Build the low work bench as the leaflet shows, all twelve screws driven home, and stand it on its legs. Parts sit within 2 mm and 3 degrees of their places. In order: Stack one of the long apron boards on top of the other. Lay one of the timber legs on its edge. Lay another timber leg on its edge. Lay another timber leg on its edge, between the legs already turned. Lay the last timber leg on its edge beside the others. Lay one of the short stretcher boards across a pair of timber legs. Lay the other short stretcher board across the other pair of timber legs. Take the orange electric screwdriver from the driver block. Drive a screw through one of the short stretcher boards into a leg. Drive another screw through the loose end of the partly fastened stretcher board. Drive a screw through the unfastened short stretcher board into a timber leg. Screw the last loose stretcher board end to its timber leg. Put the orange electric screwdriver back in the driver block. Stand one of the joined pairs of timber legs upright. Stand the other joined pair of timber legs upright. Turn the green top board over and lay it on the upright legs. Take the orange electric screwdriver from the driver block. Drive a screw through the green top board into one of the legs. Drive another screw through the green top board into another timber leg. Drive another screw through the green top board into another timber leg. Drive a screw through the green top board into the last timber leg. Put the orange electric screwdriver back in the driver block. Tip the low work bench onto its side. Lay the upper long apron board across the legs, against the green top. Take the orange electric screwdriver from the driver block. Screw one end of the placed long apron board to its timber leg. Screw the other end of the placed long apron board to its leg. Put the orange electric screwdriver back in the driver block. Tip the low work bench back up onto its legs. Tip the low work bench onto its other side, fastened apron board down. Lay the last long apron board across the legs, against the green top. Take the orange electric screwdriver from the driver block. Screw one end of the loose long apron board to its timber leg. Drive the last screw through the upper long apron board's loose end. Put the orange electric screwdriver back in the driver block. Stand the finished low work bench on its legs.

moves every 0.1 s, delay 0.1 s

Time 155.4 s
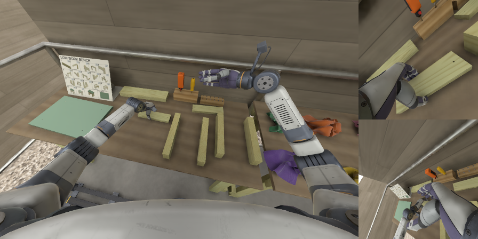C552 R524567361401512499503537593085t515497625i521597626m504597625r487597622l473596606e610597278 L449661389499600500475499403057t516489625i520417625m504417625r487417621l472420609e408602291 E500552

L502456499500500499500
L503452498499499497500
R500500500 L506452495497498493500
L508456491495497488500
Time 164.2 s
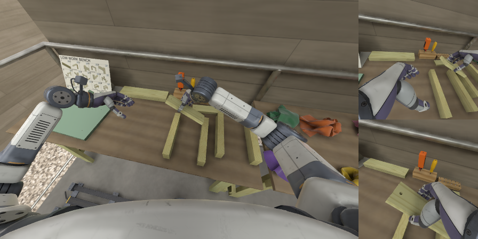C552 R501611361453588497522515596057t515511625i521583625m504584625r488584621l472578609e589591300 L439598344569571486494486401082t515502624i521405626m504405626r488404622l472405607e373593254 E500552

R511532501502497475500t503550482i499470494 L489505489508508524500
R510533502502498477500 L490505490508508524500
R507533503502498481500 L490506489507507523500
R505534503501499485500 L491506489507507523500
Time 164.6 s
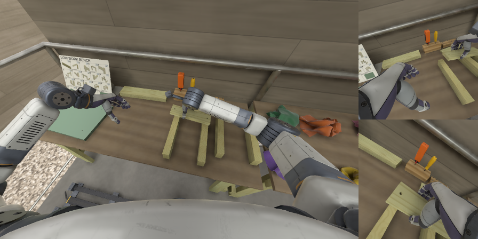C552 R507627362488599499522504598057t515511625i521583625m504584625r488584621l472578609e584589304 L433602339536593490486495401082t515502624i521405626m504405626r488404622l472405607e369585254 E500552

R503532502501499490500 L492506488507506522500
R501529500 L493505489507506520500
R500522499501500498500 L494504491505505516500
R499515499500500499500 L496503495503504511500
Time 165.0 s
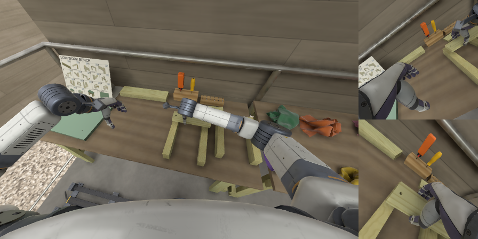C552 R508638363500600500521500598057t515511625i521583625m504584625r488584621l472578609e580592303 L429604335509599497479499402082t515502624i521405626m504405626r488404622l472405607e366580252 E500552

R499508500e499500500 L498502498502502506500
R499503500e500498501
R500500500
hold
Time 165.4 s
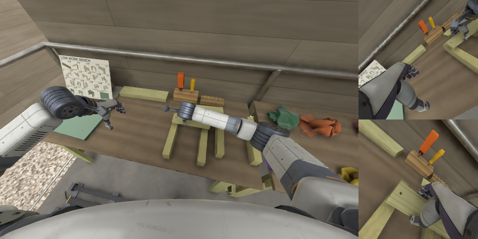C552 R508643363501600500521500598057t515511625i521583625m504584625r488584621l472578609e580593303 L427605334499600500476500403082t515502624i521405626m504405626r488404622l472405607e366579252 E500552

hold
R499504501
R499509501499499499500
R498513501
R498513502499499499500
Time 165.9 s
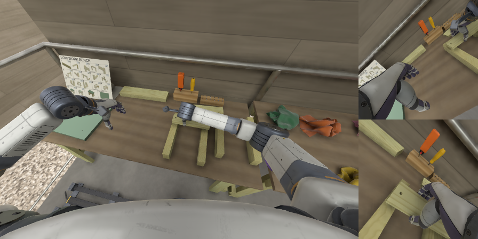C552 R507645363501600499520500598057t515511625i521583625m504584625r488584621l472578609e579594303 L427605334499600500476499403082t515502624i521405626m504405626r488404622l472405607e365579252 E500552

R498510502
R499506501
hold
hold
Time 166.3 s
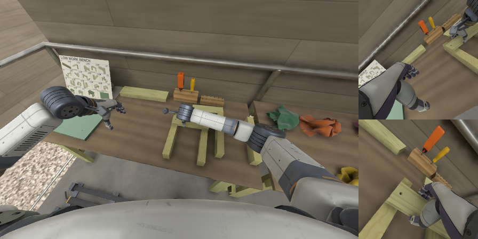C552 R507648364502600499519501598057t515511625i521583625m503583625r488584621l472578609e577595303 L427605334499600500476500403082t515502624i521405626m504405626r488404622l472405607e366580253 E500552

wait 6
R500504499
hold
hold
hold
hold
hold
R499503499
hold
R498503499
R498504499
hold
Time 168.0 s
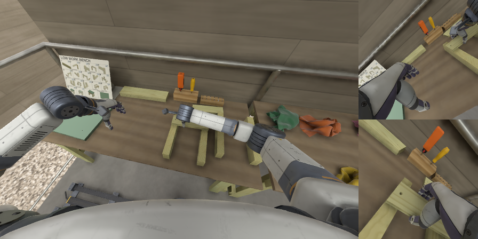C552 R507648364502600500519500598057t515511624i521583625m503584625r488584621l472578609e577595303 L427605334499600500476500403082t515502624i521405626m504405626r488404622l472405607e365580253 E500552

Rt504550482r500492500
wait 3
Rt502528495i500485498m501491498r500496500
Rt500500501i500499500m500499500r501500500
Rt500498500i500502500m500502500r500502500l500502500
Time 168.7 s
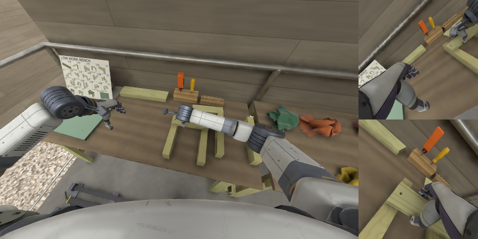C552 R506648364502600500519500598058t515510624i521583625m504584625r487584622l472578609e577595303 L427605334499600500476500403082t515502624i521405626m504405626r488404622l472405607e365579253 E500552

Rt500497499i500504500m500504500r500505500l500505500
R499503498t500489498i500510500m500510500r500511500l499512500
Rt501488499i500513500m500513500r500510500l500513499
Rt500494500i500507500m500506500r500503500l501508498
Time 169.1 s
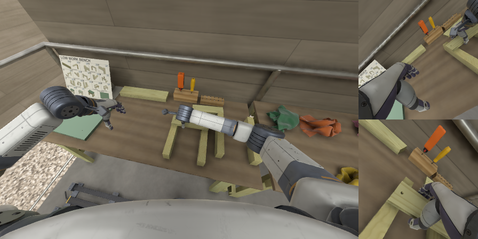C552 R506649363502600499519501598075t515502624i521592626m503591625r487592622l471588609e577596302 L427605334499600500476499403082t515502624i521405626m504405626r488404622l472405607e366579252 E500552

Rt500501501i500498500m500498500l501504498
Rl500502499
Rt500503501l500501500
Rl500499501
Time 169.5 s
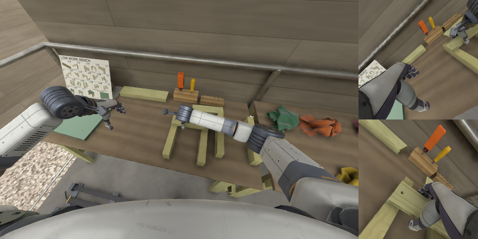C552 R506649363502600499519501598078t515500624i521593626m503593625r487593622l472594607e577596302 L427605334499600500476500403082t515502624i521405626m504405626r488404622l472405607e366579252 E500552

Rl500499500
hold
hold
R500499500l500499501
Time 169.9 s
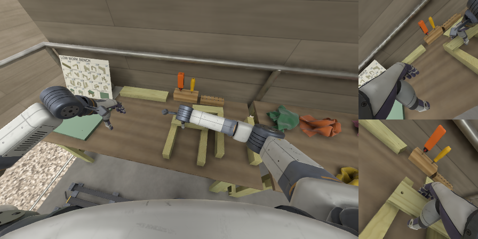C552 R506649363502600499519501598076t515501625i521592626m503592625r487593622l472593607e577596302 L427605334499600500476500403082t515502624i521405626m504405626r488404622l472405607e365579252 E500552

R501498499501500501500
R508497497l500499500
R519498494501501501500l500501500
R533498493e531496490
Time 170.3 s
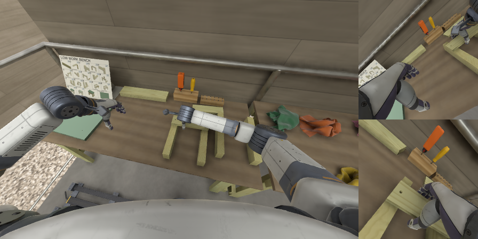C552 R507649363501600499519500598076t515501625i521592626m503592625r487593622l473592608e579596302 L428605334499600500476500403082t515502624i521405626m504405626r488404622l472405607e366579252 E500552

R541499492e539493487
R545499492e541492484
R543499491e538492482
R534499493
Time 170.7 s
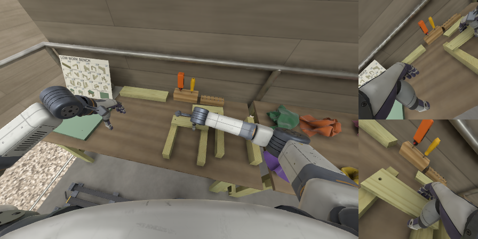C552 R524648359501600500520500598076t515501625i521592626m503592625r487593622l473592608e592594297 L427605334499600500476500403082t515502624i521405626m504405626r488404622l472405607e365579252 E500552

R523500495
R511501497
hold
hold
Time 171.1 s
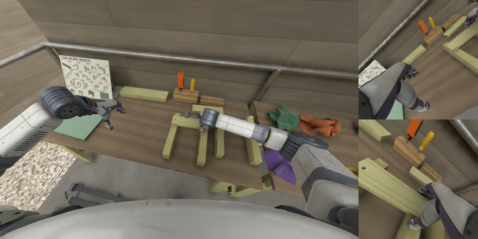C552 R533648357501600500520500598076t515501625i521592626m503592625r487593622l473592608e601592292 L427605334499600500476500403082t515502624i521405626m504405626r488404622l472405607e365579252 E500552

hold
R500499498
R500500496
R500500495
R499500495m501500500
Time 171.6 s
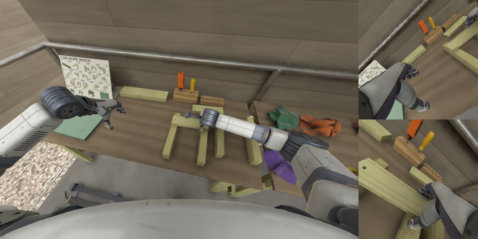C552 R533648357501600500520500598076t515501625i521592626m503592625r487593622l473592608e602592291 L427605334499600500476500403082t515502624i521405626m504405626r488404622l472405607e366579252 E500552

R499500496
hold
hold
hold
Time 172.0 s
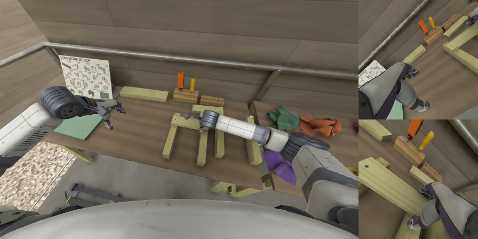C552 R532648355501600500520500598076t515501625i521593626m504592625r487593622l473592608e602592291 L427605334499600500476500403082t515502624i521405626m504405626r488404622l472405607e366579252 E500552

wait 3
R501500503
R502501506
R502500508
R502500508
hold
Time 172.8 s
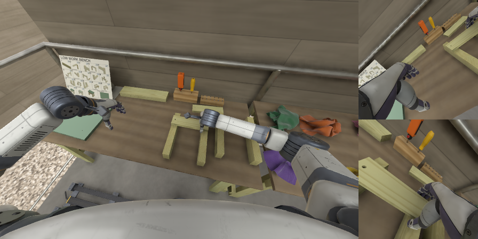C552 R533648357501600500520500598076t515501625i521592626m504592625r487593622l473592608e602592291 L427605334499600500476500403082t515502624i521405626m504405626r488404622l472405607e366579252 E500552

R501500502
hold
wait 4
R500500503
R501500505
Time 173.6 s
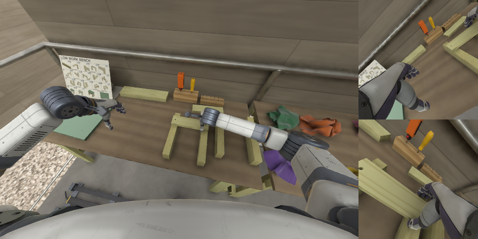C552 R533648358501600500520500598076t515501625i521592626m504592625r487593622l473592608e601592292 L427605334499600500476500403082t515502624i521405626m504405626r488404622l472405607e366579252 E500552

hold
R500500502
Rt501500499
hold
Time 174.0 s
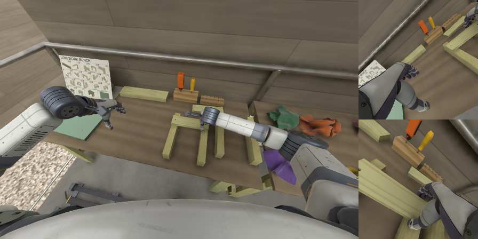C552 R534648360501600500520500598076t515501625i521592626m504592625r487593622l473592608e601592292 L427605334499600500476500403082t515502624i521405626m504405626r488404622l472405607e365579252 E500552

hold
hold
Rt500501501
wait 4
R499500496
R498500491
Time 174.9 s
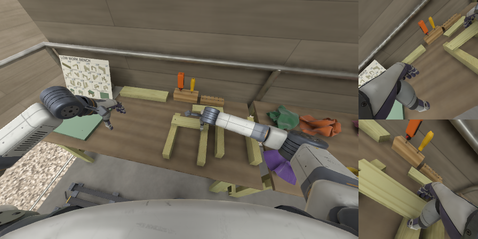C552 R534648360501600500520500598076t515501625i521592626m504592625r487593622l473592608e601592292 L427605334499600500476500403082t515502624i521405626m504405626r488404622l472405607e366579252 E500552

R498500489
R499501490
R500501493
R500501497
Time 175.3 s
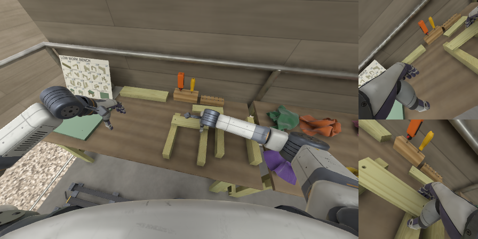C552 R533648356501600500520500598076t515502625i521593626m504592625r487593622l473592608e602592291 L427605334499600500476500403082t515502624i521405626m504405626r488404622l472405607e366579252 E500552

hold
hold
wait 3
R500500503
R500500506
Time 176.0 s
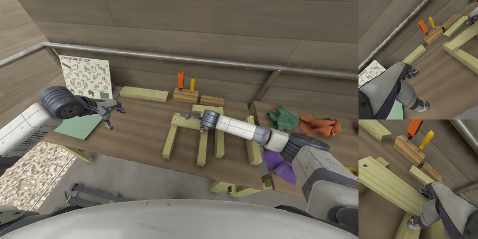C552 R533648355501600500520500598076t515502625i521593626m504592625r487593622l473592608e602593291 L427605334499600500476500403082t515502624i521405626m504405626r488404622l472405607e365579252 E500552

R501499508
R501499507
R500499505e500496503
R500500502
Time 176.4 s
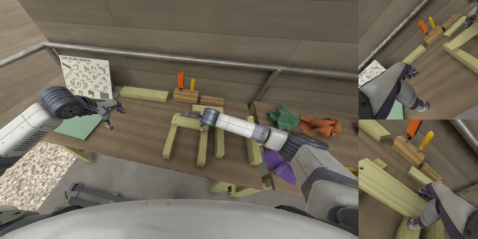C552 R533648358501600500520500598076t515502625i521592626m504592625r487593622l473592608e601592291 L427605334499600500476500403082t515502624i521405626m504405626r488404622l472405607e366579252 E500552

hold
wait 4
R498500499
R497500498500501500500
R496500496
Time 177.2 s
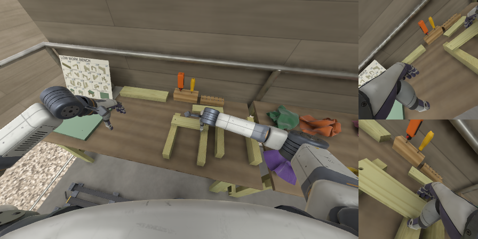C552 R533648358501600500520500598076t515502625i521592626m504592625r487593622l473592608e601592292 L427605334499600500476500403082t515502624i521405626m504405626r488404622l472405607e366579252 E500552

R498500495500502500500
R501501496500502500500
R503501497
hold
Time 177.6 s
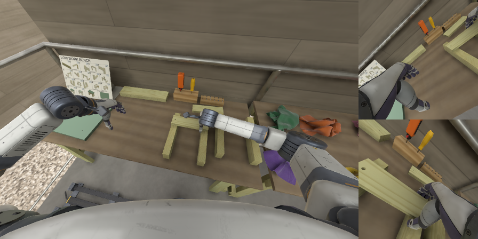C552 R532648357501600500522500597076t515502625i521592626m504592625r487593622l473592608e601592292 L427605334499600500476500403082t515502624i521405626m504405626r488404622l472405607e366579252 E500552

hold
hold
R501500502
R502499504
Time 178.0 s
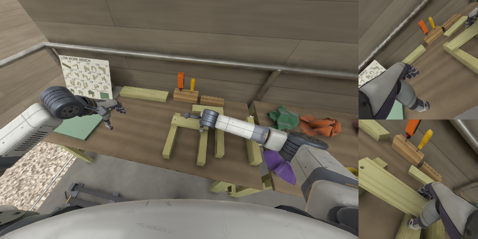C552 R533648356501600500523500597076t515502625i521592626m504592625r487593622l473592608e601592291 L427605334499600500476500403082t515502624i521405626m504405626r488404622l472405607e366579252 E500552

R502499505
R502500505
hold
hold
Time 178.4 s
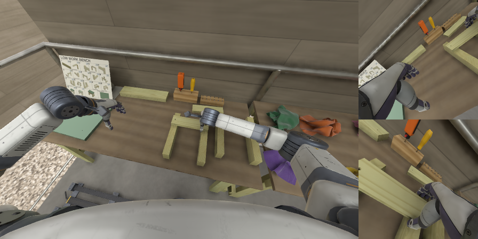C552 R534648358501600500523500597076t515502625i521592626m504592625r487593622l473592608e601592292 L427605334499600500476500403082t515502624i521405626m504405626r488404622l472405607e365579252 E500552

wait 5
R500500501
R501500503
hold
R500500501
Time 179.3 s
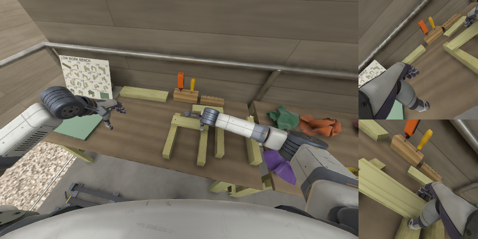C552 R534648359501600500523500597076t515502625i521592626m504592625r487593622l473592608e601592292 L427605334499600500476500403082t515502624i521405626m504405626r488404622l472405607e366579252 E500552

hold
hold
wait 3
R500497500t500497500i500503500m500503500r500503500l500504498
R499492500
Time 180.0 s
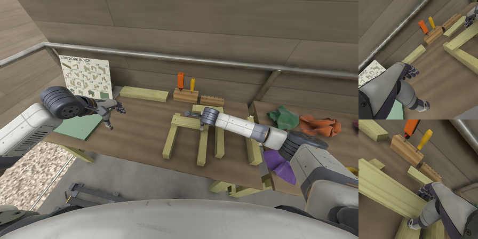C552 R534648359501600500523500597076t515502625i521593626m504592625r487593622l473592608e601592292 L427605334499600500476500403082t515502624i521405626m504405626r488404622l472405607e366579252 E500552

R499485501i500502500r500502500
R500479501
R501471501
R502465500e505484507
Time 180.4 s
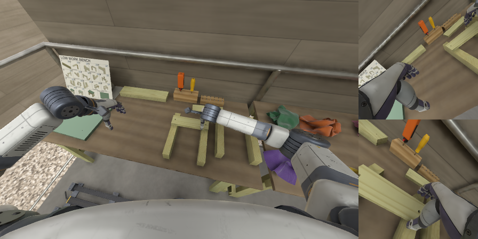C552 R534642359501600500523500597082t515499625i521595626m504595625r487596622l473593608e601590293 L427605334499600500476500403082t515502624i521405626m504405626r488404622l472405607e366579252 E500552

R502464501
R501467501
R499474501
R498483500
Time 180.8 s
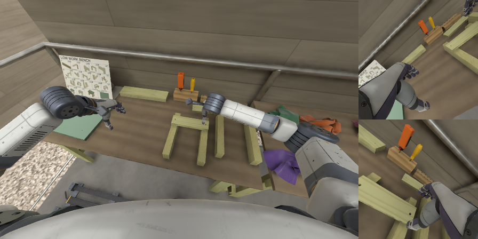C552 R534627359501600500523500597082t515499625i521595626m504595625r487596622l473593608e603584295 L427605334499600500476500403082t515502624i521405626m504405626r488404622l472405607e365579252 E500552

R498492500
R499497500
hold
hold
R503502505t500503500i500498500m500499500r500499500l499503499 L501500501499499498500t500502501i500498500m500498500r500498500l500497499
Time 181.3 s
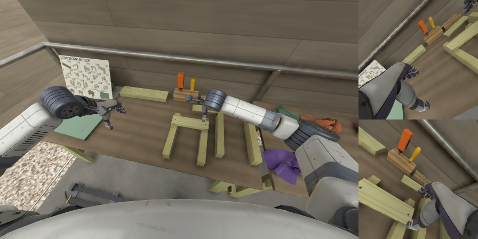C552 R534624359501600500523500597082t515499625i521595626m504595625r487596622l473593608e603583296 L427605334499600500476500403082t515502624i521405626m504405626r488404622l472405607e366579252 E500552

R507505511t500514501i500493501m500496500 L502500503498498495500
R514510521500499500500t500506501i500497501m500498500 L503499506496497490500t500501500
R519514531500498500500t500496499i500502499m500501500 L505498508495496485500
R524518541500498500500i500504499m500502500e500497502 L507498511494495481500
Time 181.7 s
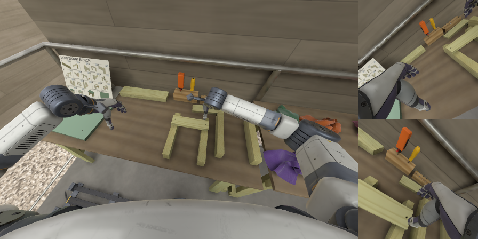C552 R536626364501600500522500598069t515507626i521590626m504593625r487595622l473596607e603583296 L428605335506600497478498402086t515504625i521403626m504403626r488402622l472402606e366580253 E500552

R526520547500497500500e496497505 L509499513493494478500
R527521549501497500500e492498507 L510500513492493477500
R526521549501497500500 L510501512492493477500
R525523546501497500500 L510502511493493477500
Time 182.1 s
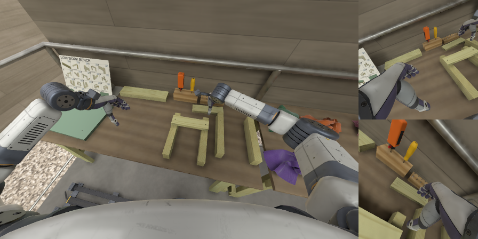C552 R545633379501600499519501598080t515500624i521594625m504594625r487595622l472596607e602582298 L432604339531595490484495401086t515504624i521403626m504403626r488402622l472402606e368585254 E500552

R523525544 L511502511493493477500
R518526536501498500500 L511502512492493477500
R513525527 L510502512492493477500
R508521516 L510502511492493477500
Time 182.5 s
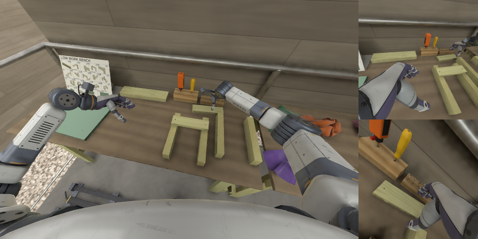C552 R555644399501600499515501599080t515499624i521594625m504594625r487595622l472596607e593583303 L438604344564576485492487401086t515504624i521403626m504403626r488402622l472402606e373593255 E500552

R503516507 L512502511493493477500
R500509502 L513501511493493477500
L513501511492493477500
L513502511492493477500
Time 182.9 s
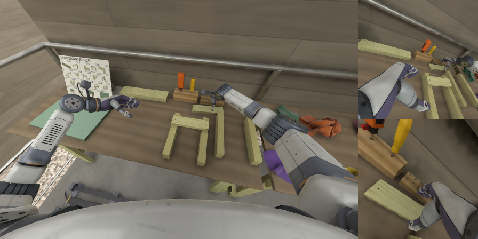C552 R557651403501600500514500599080t515499624i521594625m504594625r487595622l472596607e588585304 L444604349586549485495479402086t515504624i521403626m504403626r488402622l472402606e379601255 E500552

L513502511492493477500
L513502510492493477500
L513503509492493477500
L513503510493493477500
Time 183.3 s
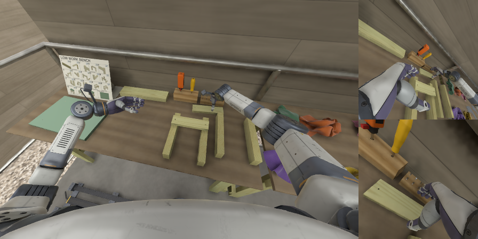C552 R557651403501600500514500599080t515499624i521594625m504594625r487595622l472596607e588585304 L449603353598518490496469405086t515504624i521403626m504403626r488402622l472402606e387610254 E500552

L513502511493493477500
L512502510493494479500
L510502508494495483500
L507501506496496488500
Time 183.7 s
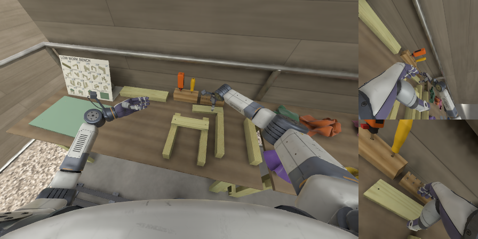C552 R557651403501600500514500599080t515499624i521594625m504594625r487595622l472596607e588585304 L455603358599486499494461408086t515504624i521403626m504403626r488402622l472402606e398618253 E500552

R500500500 L505499504497497492500
L502499502498498496500
hold
hold
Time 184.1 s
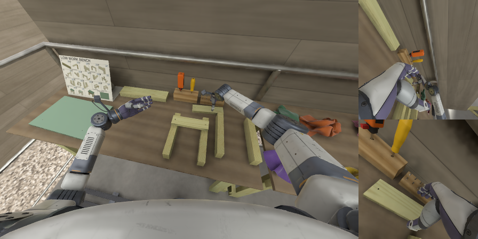C552 R557651403501600500514500599080t515499624i521594625m504594625r487595622l472596607e588585304 L457603360596473505492458410086t515504624i521403626m504403626r488402622l472402606e403621253 E500552

R500504500 L500500500
R500509500
R500516500500499500500
R500520500
